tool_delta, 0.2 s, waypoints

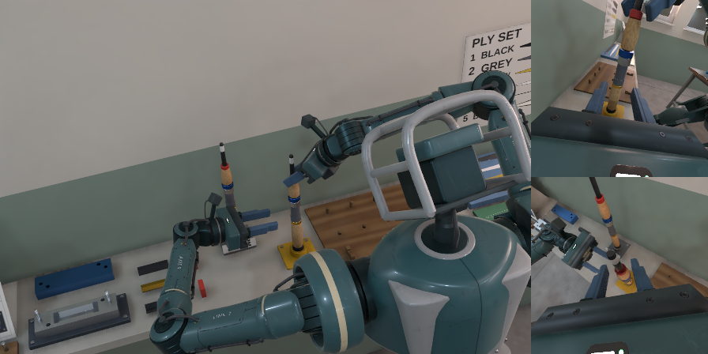R -15 978 1233, -62 71 33, 47 0 88, 40. L -83 1093 1210, 92 14 36, 36 0 -93, 42. Base. Camera 1236, -5 62 78, 100 8 0

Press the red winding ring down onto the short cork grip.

R482499475 L502500480500500500500 B500500500
